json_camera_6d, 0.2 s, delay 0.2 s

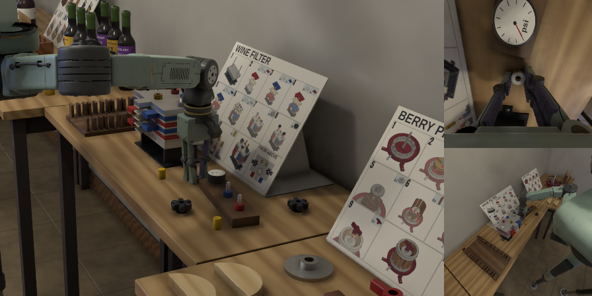R -60 60 1682, -3 94 34, -83 17 -53, 23. Base. Camera 655, 3 -94 -34
{"arm": {"position": [-0.060, 0.060, 1.682], "rotation": [0.556, 0.302, -0.774, -0.831, 0.166, -0.531], "gripper": 0.023}, "base": [0.000, 0.000, 0.000]}

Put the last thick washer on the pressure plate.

{"arm": {"position": [-0.060, 0.026, 1.673], "rotation": [0.567, 0.300, -0.767, -0.823, 0.170, -0.542], "gripper": 0.000}, "base": [0.000, 0.000, 0.000]}
